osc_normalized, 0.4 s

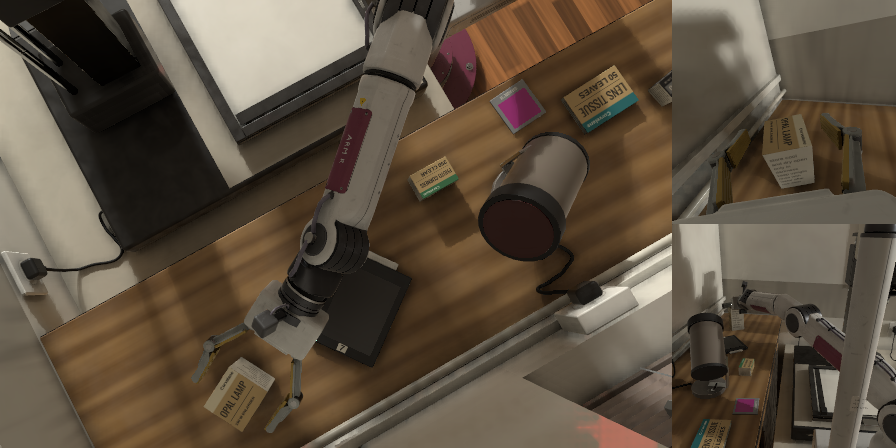R 780 598 1084, 83 43 -34, 46 -89 0, 115. Camera 582 522 1975, -6 -9 -99, -87 49 1

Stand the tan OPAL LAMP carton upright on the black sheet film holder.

[-0.004, -0.001, -0.111, -0.006, 0.019, 0.014, -0.60]
